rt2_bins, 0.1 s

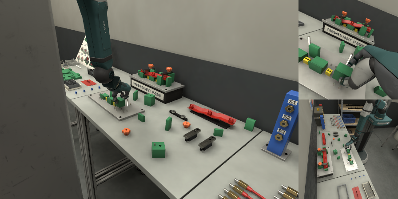R 318 -491 48, 37 -6 -93, 0 -100 6, 18, tips 15 24 124, 15 68 125, 7 45 63. Base. Camera -413 -42 445, 69 -60 -42, -65 -76 3

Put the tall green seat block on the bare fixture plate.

0 128 128 127 128 128 128 248 127 127 128 128 128 128 128 128 128 128 128 128
